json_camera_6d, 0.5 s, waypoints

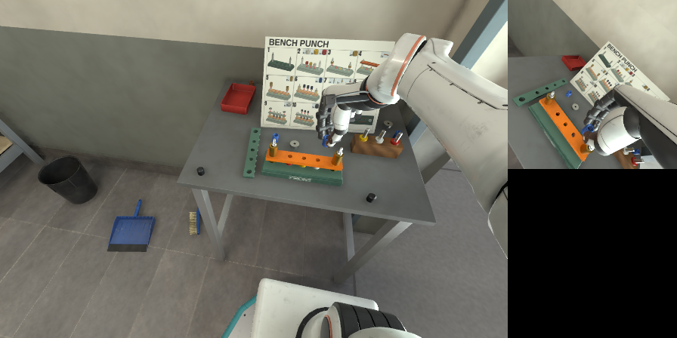R 202 -88 637, 1 63 77, -15 -76 63, 10, tips 21 49 176, 34 81 178, 9 81 177, -14 61 80, -31 60 72. Base. Camera 597, 0 -63 -78
{"arm": {"position": [0.202, -0.088, 0.637], "rotation": [-0.988, 0.124, -0.087, -0.151, -0.764, 0.627], "gripper": 0.010, "thumb": [0.021, 0.049, 0.176], "index": [0.034, 0.081, 0.178], "middle": [0.009, 0.081, 0.177], "ring": [-0.014, 0.061, 0.080], "little": [-0.031, 0.060, 0.072]}, "base": [0.000, 0.000, 0.000]}

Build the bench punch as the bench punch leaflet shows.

{"arm": {"position": [0.195, -0.051, 0.686], "rotation": [-0.988, 0.118, -0.096, -0.152, -0.770, 0.620], "gripper": 0.000, "thumb": [0.024, 0.062, 0.173], "index": [0.032, 0.073, 0.176], "middle": [0.009, 0.076, 0.176], "ring": [-0.015, 0.061, 0.080], "little": [-0.030, 0.059, 0.073]}, "base": [0.000, 0.000, 0.000]}
